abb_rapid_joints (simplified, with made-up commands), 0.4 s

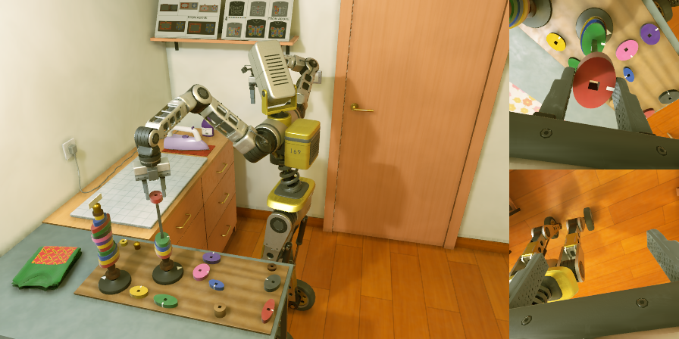R joints 1 118 36 120 -46 103 -136, 273 -297 1256, 0 0 -100, 0 -100 0, 110. L joints 139 16 96 82 41 80 -139, 244 611 1199, 1 0 -100, -74 -68 -1, 42. Torso joints 481. Base. Camera -535 1504 1894, 37 -80 -47, -91 -41 -2
T_ROB_R: MoveAbsJ [0.9,117.8,36.2,119.8,-46.5,103.4,-135.7], v10, fine, tool0;
T_ROB_R: g_MoveTo 110.0;
T_ROB_L: MoveAbsJ [138.6,16.2,95.7,82.3,40.6,79.8,-138.8], v10, fine, tool0;
T_ROB_L: g_MoveTo 42.5;
Set_torso [481.1];
Set_base [0.0,0.0,0.0];

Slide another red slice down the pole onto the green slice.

T_ROB_L: MoveAbsJ [137.0,17.1,97.8,84.7,41.9,76.2,-139.8], v80, fine, tool0;
T_ROB_L: g_MoveTo 41.0;
